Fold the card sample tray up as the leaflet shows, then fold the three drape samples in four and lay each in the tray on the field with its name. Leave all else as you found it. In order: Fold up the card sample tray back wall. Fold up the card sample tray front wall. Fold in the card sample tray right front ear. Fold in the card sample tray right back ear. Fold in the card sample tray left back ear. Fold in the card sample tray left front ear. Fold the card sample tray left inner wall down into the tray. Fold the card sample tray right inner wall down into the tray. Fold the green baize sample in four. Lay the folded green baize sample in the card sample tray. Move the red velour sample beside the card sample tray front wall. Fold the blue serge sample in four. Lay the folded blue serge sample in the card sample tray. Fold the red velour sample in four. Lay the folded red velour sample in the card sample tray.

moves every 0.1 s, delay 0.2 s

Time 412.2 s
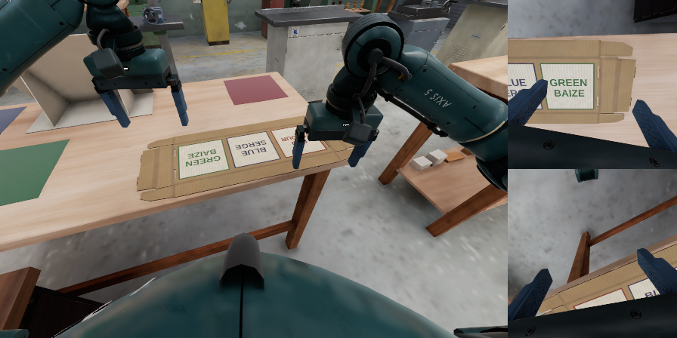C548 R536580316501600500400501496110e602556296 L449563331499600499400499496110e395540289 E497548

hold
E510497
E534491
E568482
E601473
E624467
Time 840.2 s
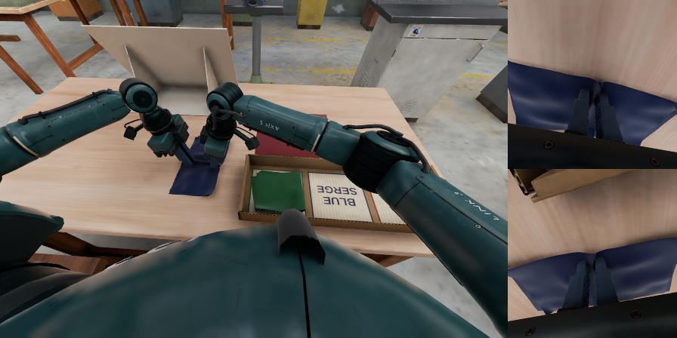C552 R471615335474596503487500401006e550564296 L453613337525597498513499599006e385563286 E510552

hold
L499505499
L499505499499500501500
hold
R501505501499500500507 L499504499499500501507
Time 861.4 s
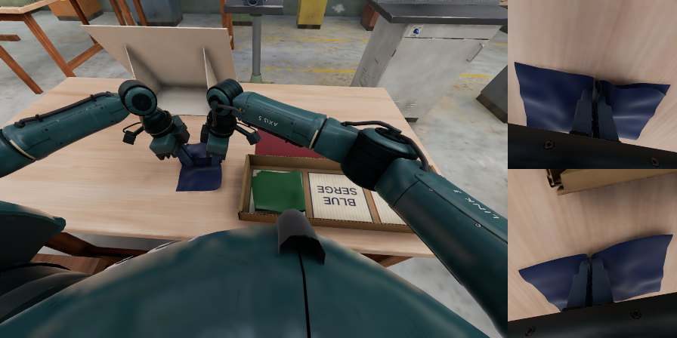C552 R471614336475597501498500400003e549563296 L454613336526597500502499600003e384563285 E510552

hold
R501493501500500500504 L500493500500500500504
R501485501 L500485500
R500480501 L500479500
R500479500 L500478500
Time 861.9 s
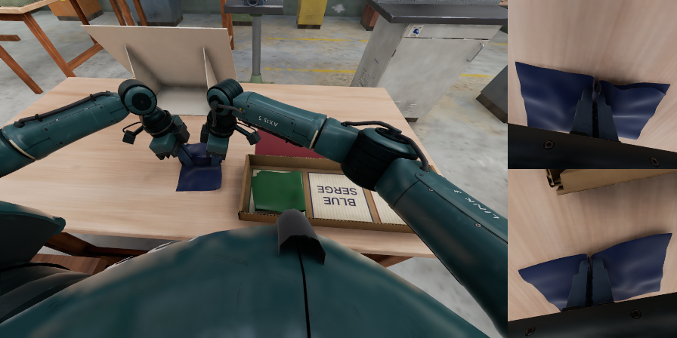C552 R471614336474597501498500400004e549563296 L454612336526597500502499600003e384563285 E510552

R500478500 L500478501
R501476500 L501478501
R501475501501500500500 L502475502501501500500
R501473503503501500500 L502473503503501501500
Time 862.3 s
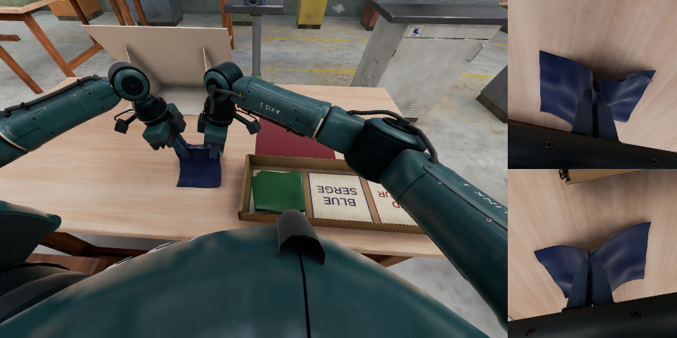C552 R471605336474597501498500400004e549558297 L454603336526597500502499600003e384560286 E510552

R501473504504502500500 L502472503504501501500
R501474504504502500500 L502473504504502500500
R504478507504501500500 L503477508504502499500
R506483511505501500500 L505483513505501500500
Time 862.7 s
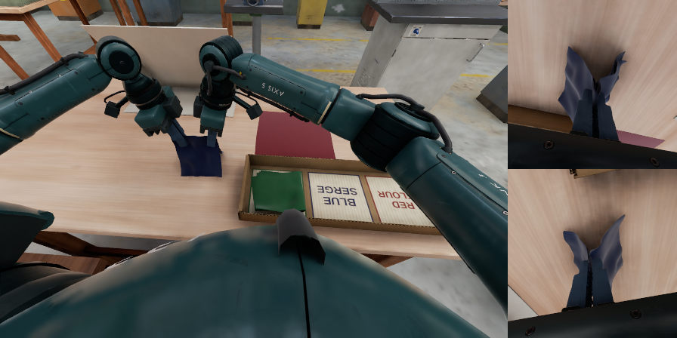C552 R472594337474597504496503400004e550553299 L455592337525597504503496600003e385558288 E510552

R508486514506501499500 L508486515506501500500
R509488515506501499500 L509488515506501500500
R514491517506502500500 L514492518506501500500
R520496520505502500500 L519497522505501500500
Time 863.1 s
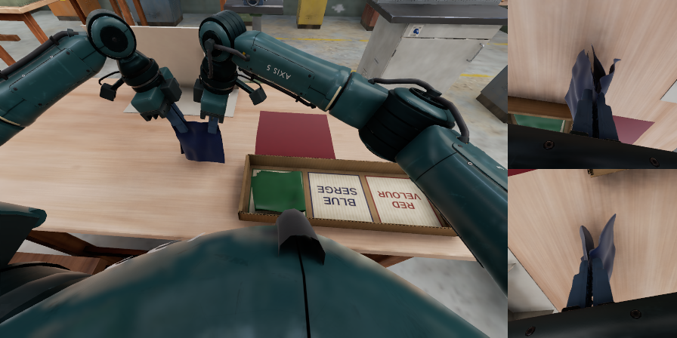C552 R474586341475596511495511401004e552548299 L457584341525596510505489599003e387556291 E510552

R523499521505501500500 L523499523505502500500
R522499520505501500500 L522499521505501499500
R513499512 L514499513
R505499504 L505499505502500500500
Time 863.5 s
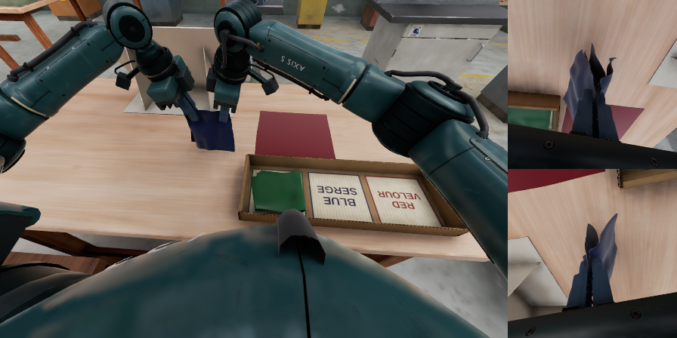C552 R481584349475595519493518402004e557546300 L464582350526595516507482598003e394557298 E510552

hold
hold
hold
hold
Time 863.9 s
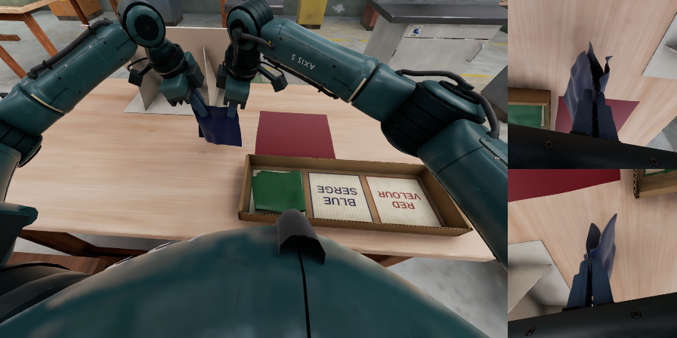C552 R485583352475594522492521402004e559546300 L468582353526595519508478597003e397558301 E510552

hold
hold
hold
hold
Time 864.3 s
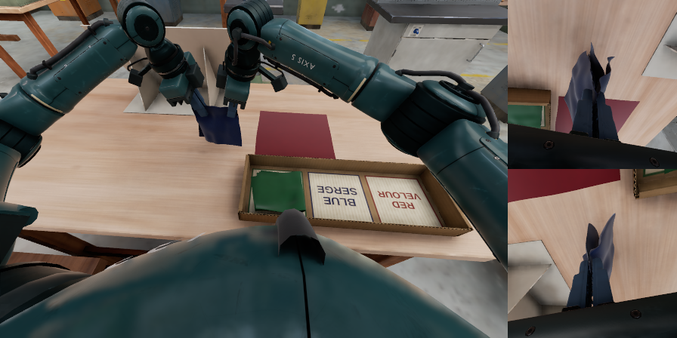C552 R485583352475594522492521402004e559546300 L468582353526595519508478597003e397558300 E510552

hold
hold
hold
hold
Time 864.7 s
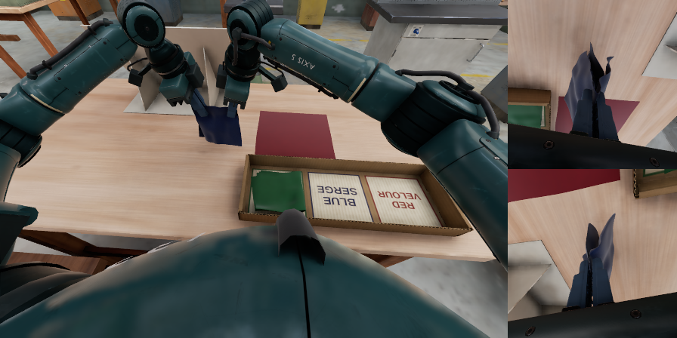C552 R485583352475594522492521402004e559546300 L468582353526595519508478597003e397558300 E510552

hold
hold
hold
hold
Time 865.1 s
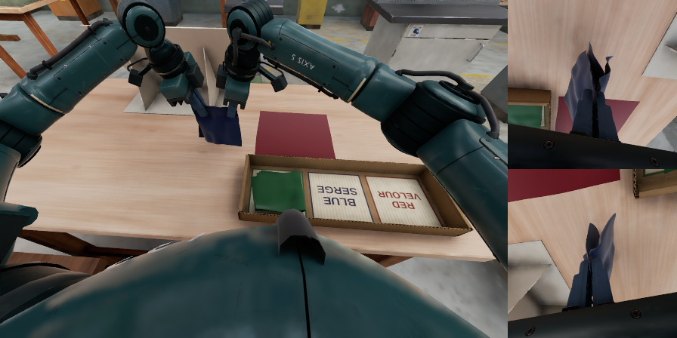C552 R485583352475594522492521402004e559546300 L468582353526595519508478597003e397558300 E510552

hold
R507500502501501499500 L507499500
R515500504 L516499501500501499500
R522500504501501500500 L523499501501501499500
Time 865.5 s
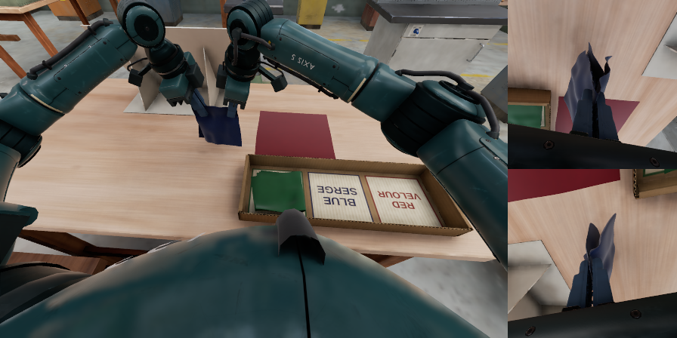C552 R485583352475594522492521402004e559546300 L468582353526595519507478597003e397558300 E510552

R524500502501501500500 L525499501e515498511
R525499501502500500500 L525499501502501500500
R526499502 L525499502
R526499502501501500500 L525499501
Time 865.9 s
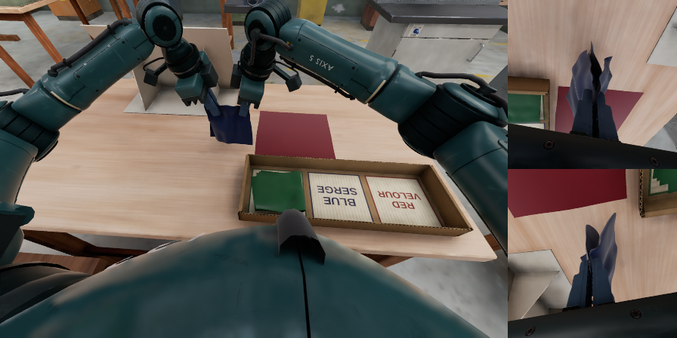C552 R494583353476594524491523403004e566547299 L477581354527594520508477597003e402558304 E510552

R525499502 L524499501501500500500
R526499500501501500500 L525499500502500500500
R528499498502500500500 L526500498
R528499498 L526500498502501500500
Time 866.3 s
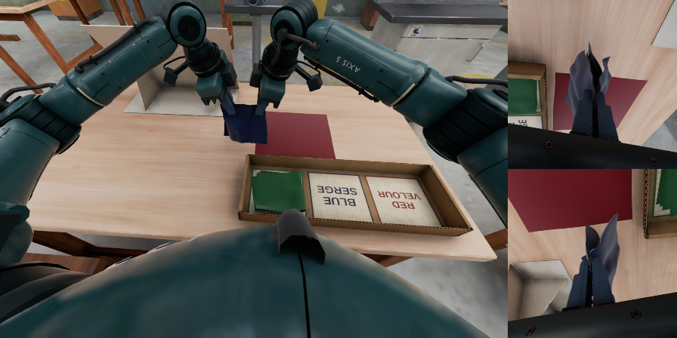C552 R505583354476594526490524403004e575548298 L487581354527594521509475597003e410558309 E510552

R528499498501500499500 L527500498
R527500498501500499500 L527500498502500499500
R527501497 L526500498
R527501497501500500500 L526500498502500500500
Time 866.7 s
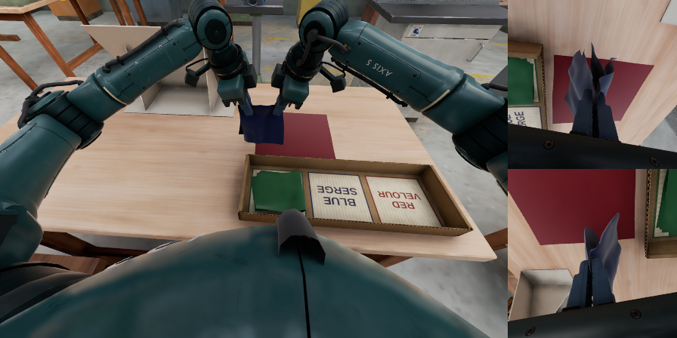C552 R516582353477593528490526404004e585549294 L499581353527593523510473596003e418558312 E510552

R528500498 L527500498
R528500498502501500500 L528501498501500500500
R528500498 L527500498501500500500
R527501498501500499500 L526499498502500500500
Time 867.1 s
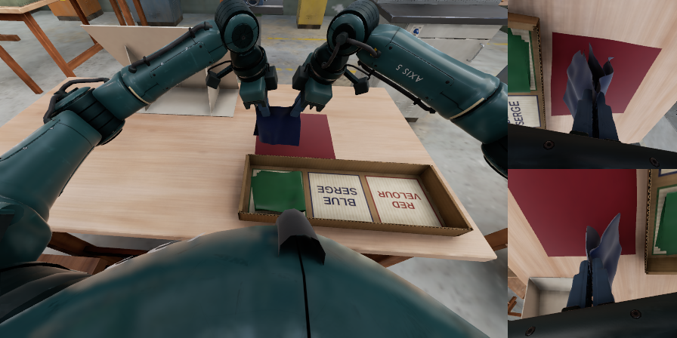C552 R527582352476593529490528404004e594550290 L510581353527593525510471595003e427558315 E510552

R526500498501500499500 L526498498
R527500498 L527499498502500499500
R528500498502500500500 L527500498
R527500497502500500500 L526501496502500500500
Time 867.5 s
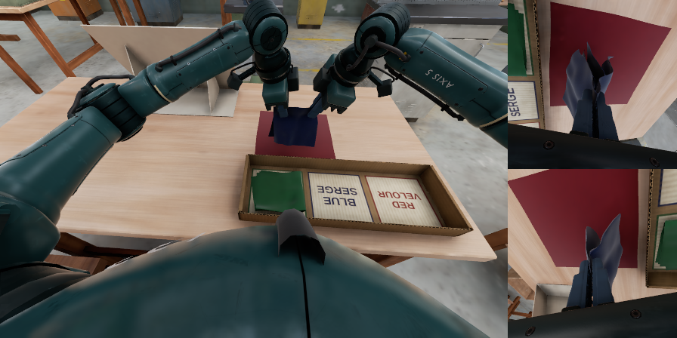C552 R539583351477592532490530405004e602551285 L521581352527592527509470595003e437557317 E510552

R526501496503500500500 L525502494503500500500
R524501495503500500500 L524502494504500500500
R523502495503500499500 L523501495503500499500
R523502495503500499500 L523501495503501499500
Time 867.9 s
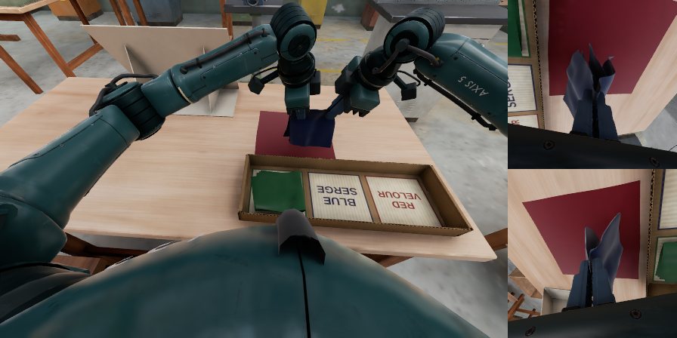C552 R550583350477591535490533406004e610552279 L532581350528591530509466594003e446556318 E510552

R524502494503500500500 L523502494503501500500e518495499
R525502493503500500500 L524502494503500500500
R523503492503500500500 L522502493503499500500
R515506488503500499500 L514505487503500500500
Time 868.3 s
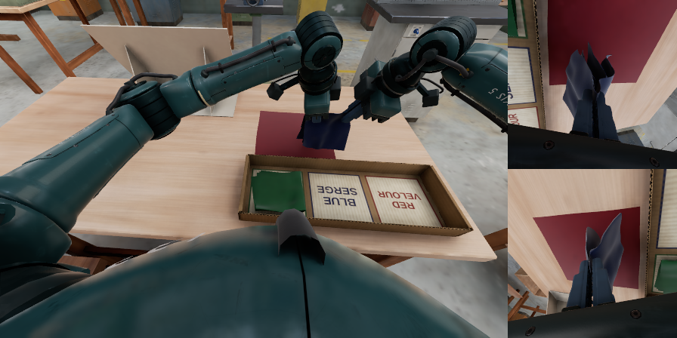C552 R560584348477589538490537408004e617553271 L542582348529590534510462592003e454556317 E510552

R507508482503500499500 L506508480504500499500
R503509478504500500500 L502510477504500499500
R502510477503500500500 L501510477503500500500
R501510477502500500500 L501509477
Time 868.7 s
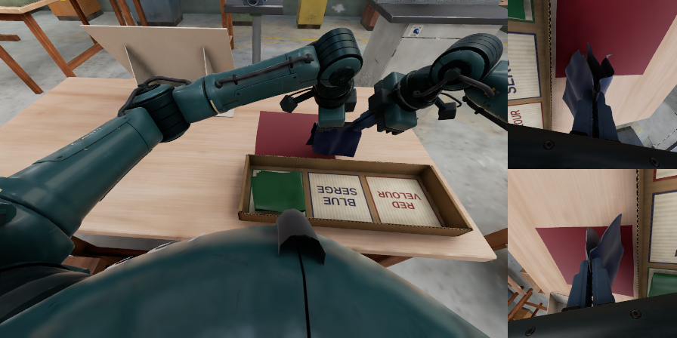C552 R565586342478588543491542410004e623554263 L548585342529588539509457590003e459556316 E510552

R500509478 L500509477
R498508478 L499508478
R497507478 L498508478
R498508477 L498508477
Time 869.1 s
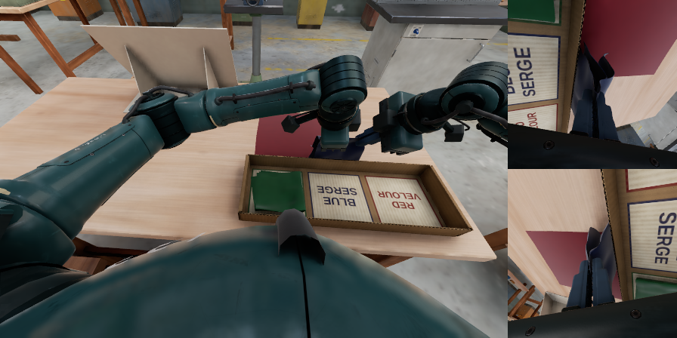C552 R565590332478586545491544411004e627555254 L548589332529587540509456589003e459560316 E510552

R500507479 L498507479
R500505487 L499505487
L499502495
hold
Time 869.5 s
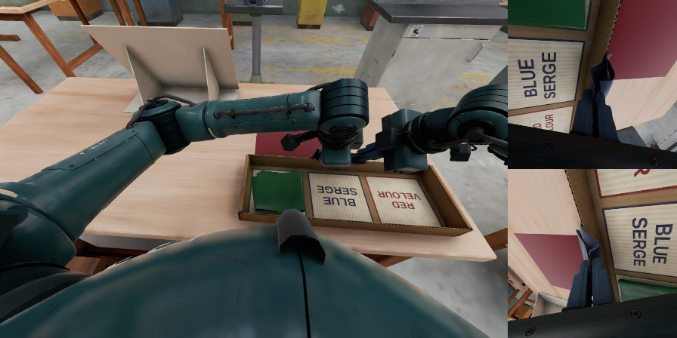C552 R565593323478586545491544411004e630555247 L547592323529587540509456589003e459563315 E510552

R501500500
hold
R500501498 L500501499
R498507490 L500507491501499501500
